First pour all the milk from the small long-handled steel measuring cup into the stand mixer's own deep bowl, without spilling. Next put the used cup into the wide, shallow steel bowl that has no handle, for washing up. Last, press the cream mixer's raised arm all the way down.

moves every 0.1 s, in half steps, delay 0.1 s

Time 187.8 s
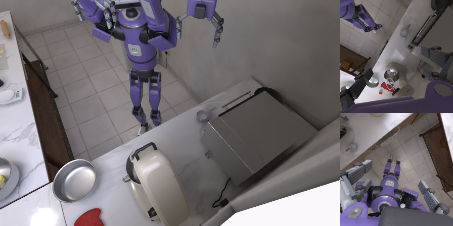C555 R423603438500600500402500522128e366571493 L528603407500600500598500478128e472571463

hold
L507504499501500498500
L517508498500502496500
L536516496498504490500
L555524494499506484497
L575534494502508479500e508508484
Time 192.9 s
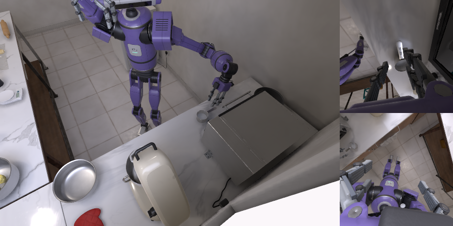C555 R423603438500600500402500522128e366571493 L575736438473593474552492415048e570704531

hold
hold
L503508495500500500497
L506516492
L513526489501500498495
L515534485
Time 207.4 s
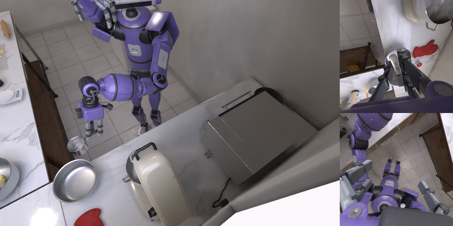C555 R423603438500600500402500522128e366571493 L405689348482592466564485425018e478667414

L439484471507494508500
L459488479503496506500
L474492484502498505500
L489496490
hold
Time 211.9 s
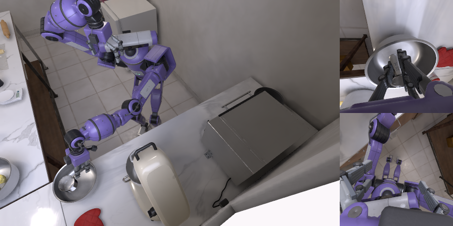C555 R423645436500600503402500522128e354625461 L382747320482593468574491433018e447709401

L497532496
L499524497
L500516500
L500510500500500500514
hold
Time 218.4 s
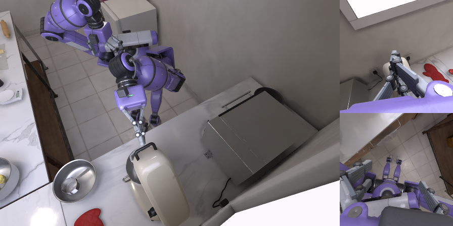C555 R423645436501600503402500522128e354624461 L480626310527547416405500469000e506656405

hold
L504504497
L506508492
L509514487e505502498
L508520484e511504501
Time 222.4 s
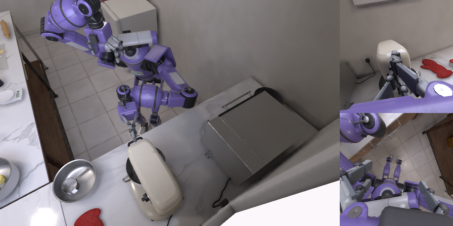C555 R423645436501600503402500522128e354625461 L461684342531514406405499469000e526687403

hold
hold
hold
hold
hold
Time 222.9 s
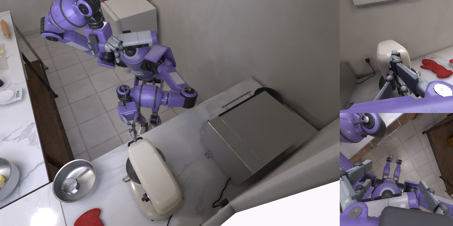C555 R423645436501600503402500522128e354625461 L461684342531514406405499469000e526687403

hold
hold
hold
hold
hold
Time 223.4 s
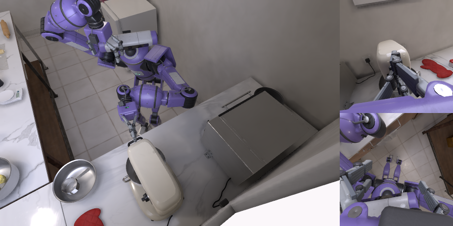C555 R423645436501600503402500522128e354625461 L461684342531514406405499469000e526687403

hold
hold
hold
hold
hold
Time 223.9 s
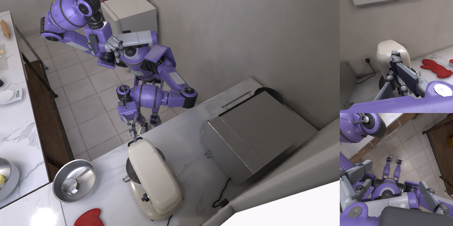C555 R423645436501600503402500522128e354625461 L461684342531514406405499469000e526687403

hold
hold
hold
hold
L497502501
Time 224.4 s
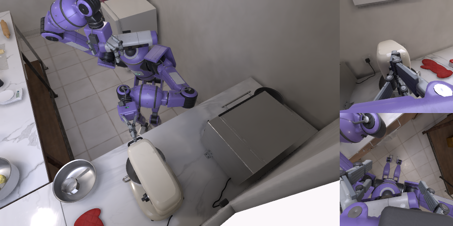C555 R423645436501600503402500522128e354625461 L461684342531514406405499469000e526687403

L497494505503500499520
L499482515501504498500
L504468522500510500540
L513460531500518500500
L523454539500524500540
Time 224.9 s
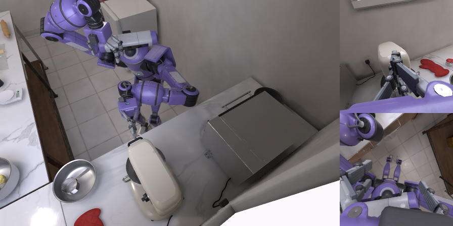C555 R422645436501600503402500522128e354625461 L462678347524514404403500476004e531683406

L531454545502530501540
L533456549502534501538
L532460546500532500500
L527466539500528500500
L518476527500520500500
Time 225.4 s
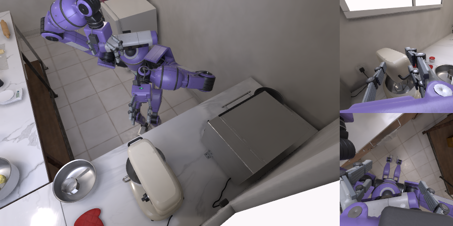C555 R423645436501600503402500522128e354625461 L470667359496514401400500504060e554675429

L510484516500514500500
L503494506
hold
L501500498
hold
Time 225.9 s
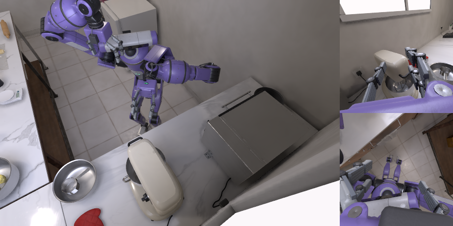C555 R423645436501600503402500522128e354625461 L471665361490515402401500510060e559674436

L502500501
hold
L500500500
hold
hold
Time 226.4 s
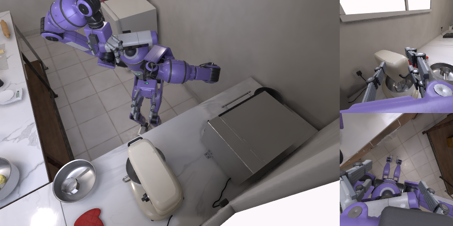C555 R423645436501600503402500522128e354625461 L472665362490514402401500510060e559673436

hold
hold
hold
hold
hold
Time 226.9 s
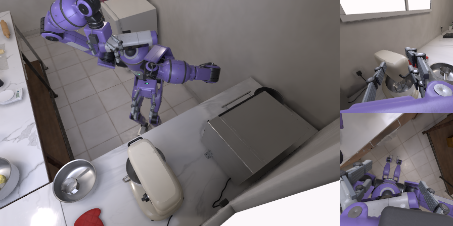C555 R423645436501600503402500522128e354625461 L472665362490514402401500510060e559673436

hold
hold
hold
hold
hold
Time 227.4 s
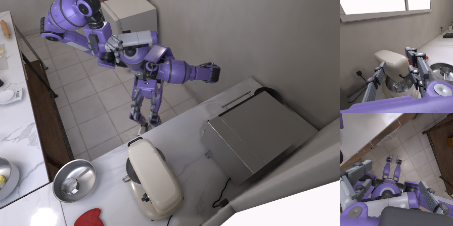C555 R423645436501600503402500522128e354625461 L472665362490514402401500510060e559673436

done
